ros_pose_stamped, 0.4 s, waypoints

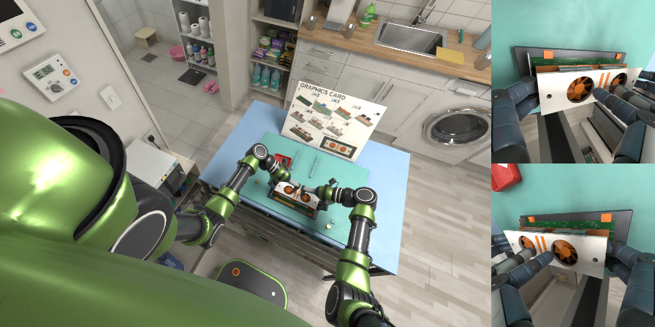R 517 -56 77, 0 42 -91, -1 -91 -42, 55, tips 0 -36 134, 12 35 135, -12 35 135. L 518 44 78, 0 -42 -91, -1 -91 42, 54, tips 0 37 134, 12 -35 136, -12 -35 135. Base. Camera 96 31 917, 47 24 -85, 46 -89 0
right_pose: {position: {x: 0.5172, y: -0.0565, z: 0.0773}, orientation: {x: -0.976, y: 0.006, z: 0.001, w: 0.217}}
right_gripper: {position: 0.0545}
right_thumb: {thumb_x: 0.0000, thumb_y: -0.0364, thumb_z: 0.1338}
right_index: {index_x: 0.0115, index_y: 0.0352, index_z: 0.1353}
right_middle: {middle_x: -0.0115, middle_y: 0.0352, middle_z: 0.1353}
left_pose: {position: {x: 0.5184, y: 0.0441, z: 0.0777}, orientation: {x: 0.977, y: -0.004, z: 0.000, w: 0.214}}
left_gripper: {position: 0.0544}
left_thumb: {thumb_x: 0.0000, thumb_y: 0.0367, thumb_z: 0.1342}
left_index: {index_x: 0.0115, index_y: -0.0348, index_z: 0.1356}
left_middle: {middle_x: -0.0115, middle_y: -0.0347, middle_z: 0.1354}
base: {forward: 0.0000, left: 0.0000, turn_left: 0.000}

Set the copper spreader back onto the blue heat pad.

right_pose: {position: {x: 0.5169, y: -0.0540, z: 0.0664}, orientation: {x: -0.976, y: 0.006, z: 0.001, w: 0.219}}
right_gripper: {position: 0.0394}
right_thumb: {thumb_x: 0.0000, thumb_y: -0.0358, thumb_z: 0.1338}
right_index: {index_x: 0.0115, index_y: 0.0283, index_z: 0.1340}
right_middle: {middle_x: -0.0115, middle_y: 0.0292, middle_z: 0.1333}
left_pose: {position: {x: 0.5177, y: 0.0429, z: 0.0667}, orientation: {x: 0.977, y: -0.004, z: 0.000, w: 0.215}}
left_gripper: {position: 0.0389}
left_thumb: {thumb_x: 0.0000, thumb_y: 0.0367, thumb_z: 0.1343}
left_index: {index_x: 0.0115, index_y: -0.0306, index_z: 0.1346}
left_middle: {middle_x: -0.0115, middle_y: -0.0305, middle_z: 0.1344}
